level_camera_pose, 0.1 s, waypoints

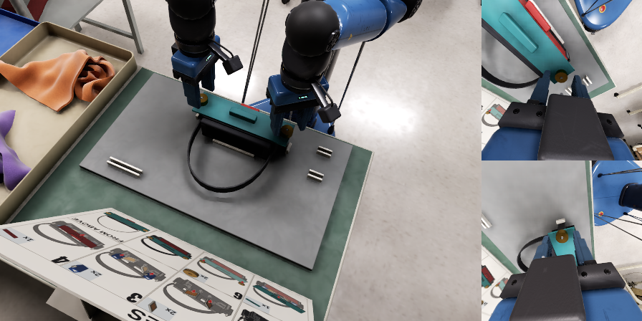R -68 534 481, 0 100 0, 48 0 88, 44. L 110 534 401, 0 100 -1, 96 0 27, 44. Base. Camera 632, 2 86 51, 100 -3 0
R483634370500600500548500588044 L528634350500600499596500527044 B500500500

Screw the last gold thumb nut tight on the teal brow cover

R479625372500600500548500588084 L531625349494600493596508526084
